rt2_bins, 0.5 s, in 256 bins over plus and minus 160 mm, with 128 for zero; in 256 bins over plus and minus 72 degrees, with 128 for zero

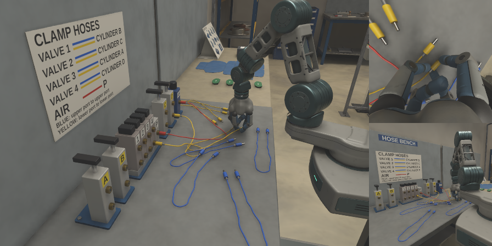R 427 -259 20, -4 -8 -100, -87 49 0, 4, tips 0 -13 158, 41 0 157, 0 10 157, 23 0 99. Base. Camera 407 831 606, 22 -86 -46, -97 -24 -1

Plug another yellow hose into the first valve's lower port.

0 128 128 156 128 128 128 255 128 131 126 128 128 127 128 123 126 128 128 128 128 128 128
